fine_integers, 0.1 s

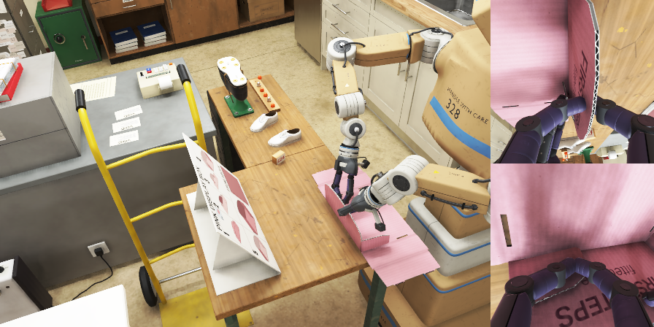R 458 -59 41, 35 42 -84, -15 91 39, 0, tips 0 -3 144, 0 7 146. L 472 25 90, 11 -51 -85, 99 4 10, 0, tips 0 21 144, 0 8 140. Base. Camera 930 716 1026, -17 -73 -67, -94 31 -10
45839,-5895,4082,-1027,26907,5907,0,0,-270,14430,0,685,14619,47185,2521,9029,18672,18904,-4114,0,0,2066,14402,0,780,13951,0,0,0

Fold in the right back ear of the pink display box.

45856,-6086,5442,-1021,26883,5904,0,0,1030,13530,0,-1915,12919,46929,2691,8090,18765,19039,-4178,0,0,-262,13367,0,3072,12210,7,6,4
